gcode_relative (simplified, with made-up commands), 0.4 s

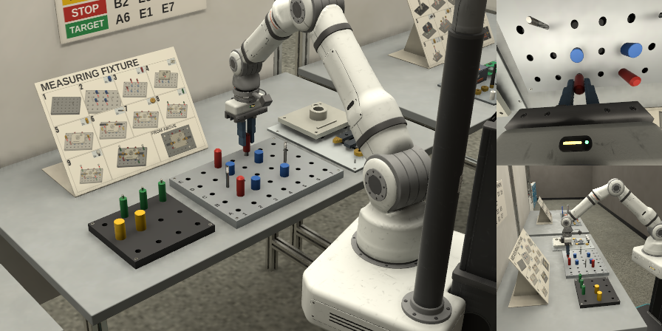R 601 -261 69, -1 1 -100, 26 97 1, 19. Camera -390 1185 949, 49 -72 -48, -83 -56 0

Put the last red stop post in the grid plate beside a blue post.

G91 G1 X-0.4 Y0.4 Z-13.7 A0.0 B0.0 C0.0 S0.2
